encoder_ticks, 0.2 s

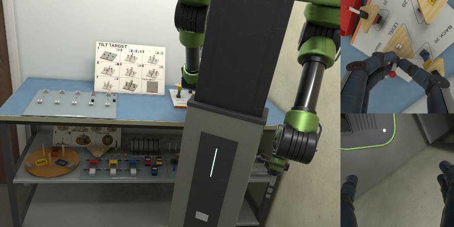R joints 0 -47 123 0 -104 0, 129 -221 758, 21 0 -98, 98 0 21, 126, tips 0 -75 146, 12 74 147, -12 74 147. L joints 4 28 96 -27 -102 -136, 619 292 1011, -6 -11 -99, 52 84 -12, 3, tips 0 11 144, 12 -10 146, -12 -9 146. Torso joints 653. Base. Camera -1010 -96 1509, 86 28 -42, 36 -93 12
2046,1508,3446,2048,869,2048,126,0,-75,146,12,74,147,-12,74,147,2092,2370,3137,1744,889,496,3,0,11,144,12,-10,146,-12,-9,146,653,0,0,2048

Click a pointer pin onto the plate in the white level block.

2046,1508,3447,2048,869,2048,126,0,-75,146,12,74,147,-12,74,147,2095,2358,3149,1744,895,488,0,0,0,140,12,1,142,-12,-1,143,653,0,0,2048
